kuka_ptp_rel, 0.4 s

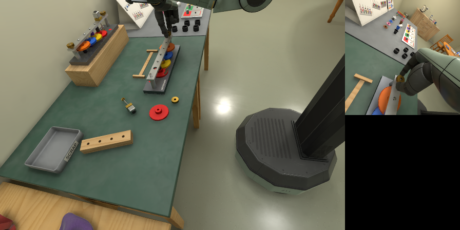R joints -2 37 69 -39 -110 89, 690 -106 921, -1 0 -100, -18 -98 0, 9, tips 19 35 148, 21 76 150, 8 52 86, -13 49 76. Torso joints 680. Base. Camera 450 665 1310, 24 -58 -78, -97 -20 -15

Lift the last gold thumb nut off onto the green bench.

PTP_REL {A1 2.21, A2 -10.49, A3 18.17, A4 6.05, A5 14.50, A6 -32.45}
GRIP(0.0)
SET_middle({middle_x 0.2, middle_y 0.3, middle_z -5.9})
SET_ring({ring_x 0.0, ring_y 1.0, ring_z -3.7})
